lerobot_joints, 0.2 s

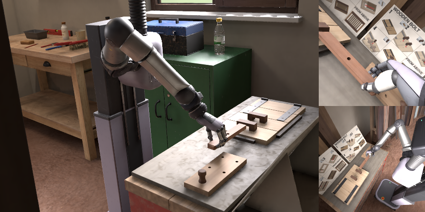R joints 133 33 20 122 39 24 -63, 476 -107 80, -4 17 -98, 100 9 -3, 25, tips 12 20 107, 18 58 107, 3 57 107, -11 55 101. Torso joints 730. Base. Camera 1074 -1046 648, -63 69 -36, 76 65 -7
{"j1.pos": 133.1, "j2.pos": 33.3, "j3.pos": 20.0, "j4.pos": 122.2, "j5.pos": 38.7, "j6.pos": 24.1, "j7.pos": -63.0, "grip.pos": 31, "thumb_x.pos": 12.1, "thumb_y.pos": 20.2, "thumb_z.pos": 106.6, "index_x.pos": 17.6, "index_y.pos": 58.4, "index_z.pos": 107.3, "middle_x.pos": 2.8, "middle_y.pos": 57.1, "middle_z.pos": 106.6, "ring_x.pos": -11.1, "ring_y.pos": 54.9, "ring_z.pos": 101.3, "t1.pos": 729.7, "forward.pos": 0.0, "left.pos": 0.0, "turn_left.pos": 0.0}

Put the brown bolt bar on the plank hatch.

{"j1.pos": 132.5, "j2.pos": 33.7, "j3.pos": 20.4, "j4.pos": 122.3, "j5.pos": 38.1, "j6.pos": 24.6, "j7.pos": -62.7, "grip.pos": 12, "thumb_x.pos": 10.1, "thumb_y.pos": 43.6, "thumb_z.pos": 100.6, "index_x.pos": 17.5, "index_y.pos": 51.7, "index_z.pos": 106.0, "middle_x.pos": 3.4, "middle_y.pos": 51.8, "middle_z.pos": 105.2, "ring_x.pos": -10.4, "ring_y.pos": 46.7, "ring_z.pos": 99.1, "t1.pos": 729.7, "forward.pos": 0.0, "left.pos": 0.0, "turn_left.pos": 0.0}
